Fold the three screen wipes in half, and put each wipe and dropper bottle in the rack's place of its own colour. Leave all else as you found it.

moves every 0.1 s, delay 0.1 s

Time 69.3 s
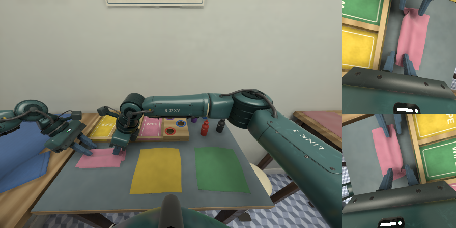C537 R449593319454589500499500600033e549540312 L422598319546589500501499400024e367541251 E500537

hold
R499500500500500500497
hold
R500500500
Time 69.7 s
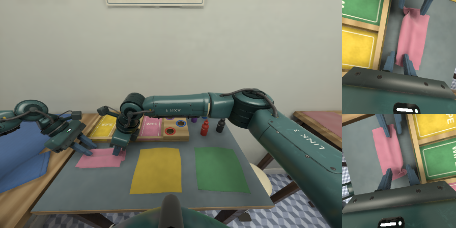C537 R449592318453589500499500600036e549540312 L422598319546589500501499400024e367541251 E500537

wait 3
R499501501
R499501504
R499501505
R499501505499499500500
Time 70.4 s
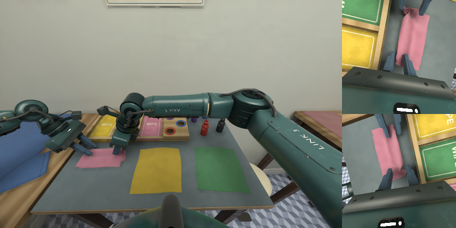C537 R448593319453589500499500600035e549540312 L422598319546589500501499400024e367541251 E500537

R498502503
R499503502
R500503502
R500503501
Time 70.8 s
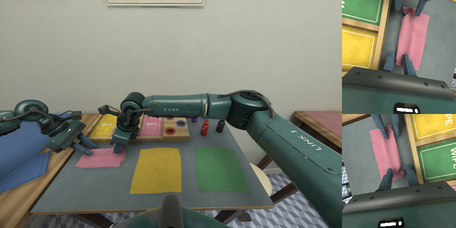C537 R448593321454589499498501600035e548541312 L422598319546589500501499400024e367541251 E500537

R500503500
R499504500
R500504500
R500504500
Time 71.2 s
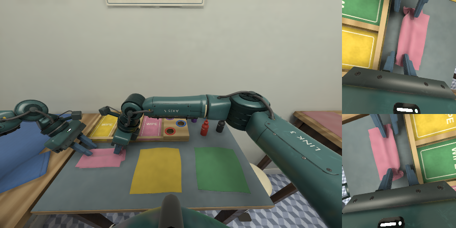C537 R448595321454589499499501600035e548542312 L422598319546589500501499400024e367541251 E500537

R500504500
R500505500
R500506499
R500506500
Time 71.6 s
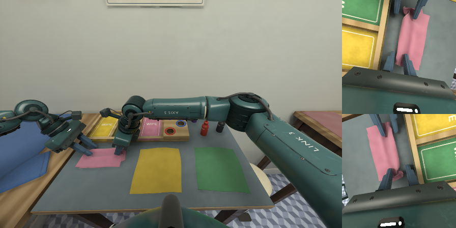C537 R448597321454589499499501600035e548543312 L422598319546589500501499400024e367541251 E500537

R500506500
R500500500 L500500500
hold
hold
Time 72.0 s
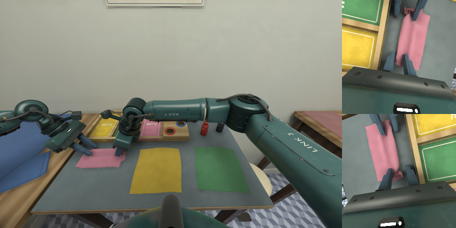C537 R448598321453588498498501600035e548544312 L422598319546589500501499400024e367541251 E500537

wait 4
L500501500
R500501500
L501502500
R499502500500500500495 L501502500500500500497
hold
R500502501501500500493 L500501499500500500497
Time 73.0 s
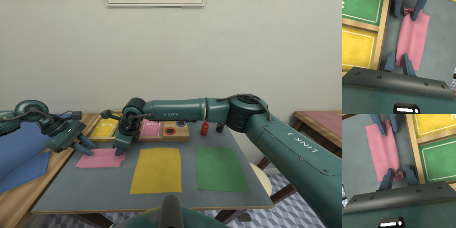C537 R448598321453588498498501600031e548544312 L422598319546589500501499400021e367541251 E500537

L500502499
R500502502500500499495 L500502499500500500496
R500502502 L500502498
R500502502500500500493 L500502499500500500497
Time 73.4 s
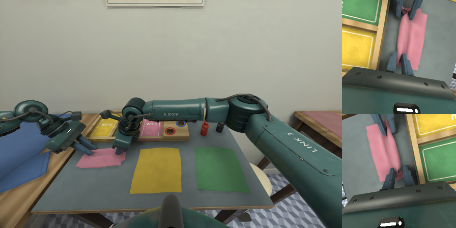C537 R448598321454589498498501600022e548544312 L422598318546589500501499400014e367541251 E500537

L500502498
R500502503501501500496 L500502499500500500497
L500502498
R500502502500500499496
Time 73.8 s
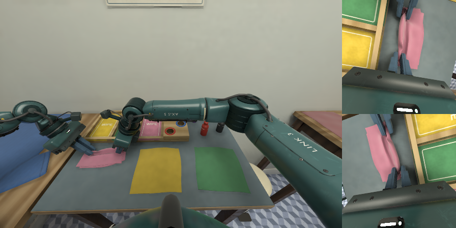C537 R448598321453588499499500600012e548544312 L422598318546589500501499400009e367541250 E500537

R500502502 L500502498
R500502503501500500497 L500502498500500500497
L500502497
hold
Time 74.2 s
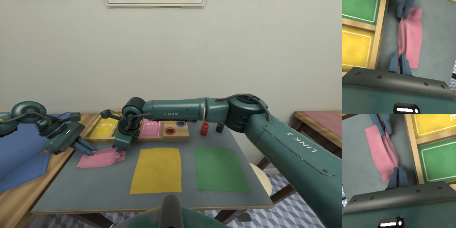C537 R447598321453588499498500600004e547544312 L422598317546589501501500400007e367541249 E500537

L500502498
R501502502500500499497 L500502499499500500497
hold
L500502499
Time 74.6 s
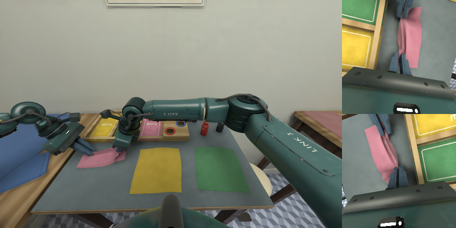C537 R448598321454589498498501600004e548544312 L422598317547589501502500400007e367541249 E500537

R500502502500501500500
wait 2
R501499502501500500500 L500499499
R501494502501499500500 L500495499499499501500
R500488502501498501500 L499488500500498501500
